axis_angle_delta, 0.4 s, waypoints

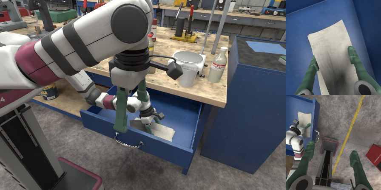R 524 36 1125, 0 0 -100, 0 -100 0, 100. L 511 316 746, 44 0 -90, -1 -100 0, 80. Camera 655 -215 1379, -31 74 -59, 91 41 3

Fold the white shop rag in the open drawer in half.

right position: 0.2 0.0 -0.1; rotation: -0.32 0.72 -0.61 0.1
left position: 0.1 0.2 -0.8; rotation: -0.30 0.37 -0.88 1.2; gripper: 8.0
